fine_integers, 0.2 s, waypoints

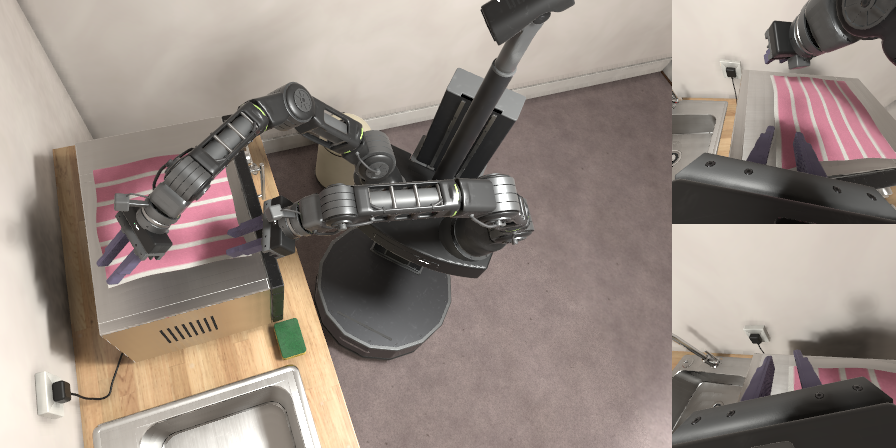R 683 -523 365, 68 -36 -64, -47 -88 0, 34. L 513 -342 366, 37 -68 -64, -88 -48 0, 34. Camera 847 -48 1322, -44 -12 -89, -44 89 10
68252,-52285,36532,26004,-6462,12140,3434,51308,-34189,36558,21545,-12823,10164,3384

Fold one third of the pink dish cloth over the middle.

68277,-52266,36488,26018,-6449,12129,3434,51329,-34220,36535,21550,-12823,10159,3384
